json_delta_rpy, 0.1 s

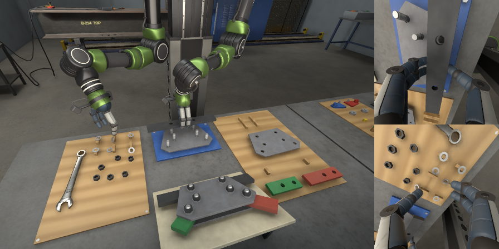R 354 -452 107, 0 0 -100, -82 -58 0, 55, tips 0 -37 146, 12 35 146, -12 35 146. L 343 -160 67, 15 0 -99, -99 0 -15, 33, tips 0 27 144, 12 -23 146, -12 -23 146. Base. Camera 909 -327 537, -73 24 -63, 29 96 4

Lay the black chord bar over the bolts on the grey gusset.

{"left": {"position": {"x": -0.2, "y": 0.6, "z": -1.4}, "grip": 0.14}}
